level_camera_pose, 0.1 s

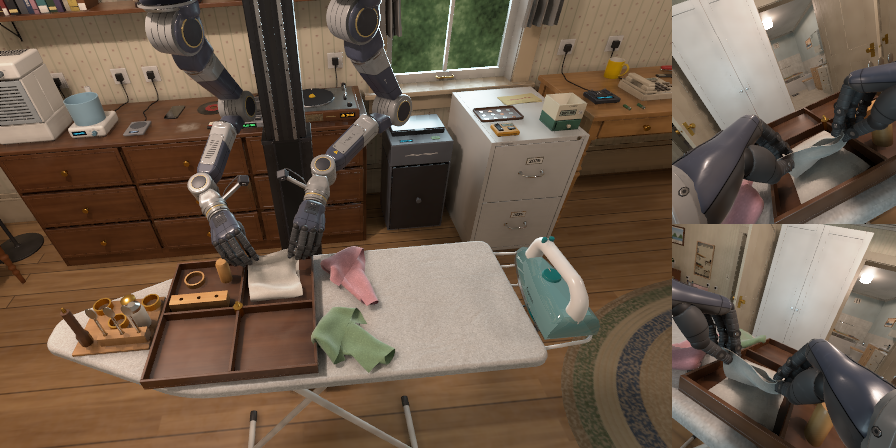R -244 697 724, 49 79 -35, 20 -50 -84, 0, tips 14 41 125, 23 52 126, 3 51 126, -13 47 122, -28 49 109. L -140 695 733, -33 84 -43, -2 44 90, 0, tips 16 -39 124, 21 -53 126, 3 -50 126, -12 -47 122, -27 -49 109. Base. Camera 1649, -3 64 77, 100 5 0
R439674431549579465520450416000t500500500i500500500m500500500r500500500l500500500 L465674433467584457498544590000t500500500i500500500m500500500r500500500l500500500 B500500500

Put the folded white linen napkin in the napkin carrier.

R439676432546580461524447419000t503520492i498488495m501495497 L465676435466582454498548588000t501482493i499512495m501506497l500499500
